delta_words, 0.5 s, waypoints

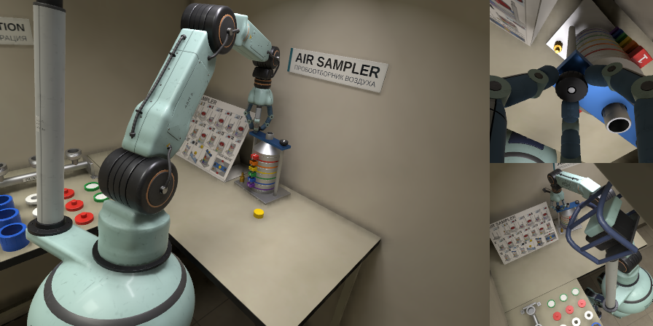R 81 351 1043, 0 100 1, 80 1 -59, 28, tips 0 -22 147, 20 11 146, -20 10 146. Base. Camera 586, 4 43 90, 99 -10 0

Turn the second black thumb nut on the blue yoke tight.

R right 1 down 1 ccw 6 open 13t500493500i505503501m495504500 B500500500
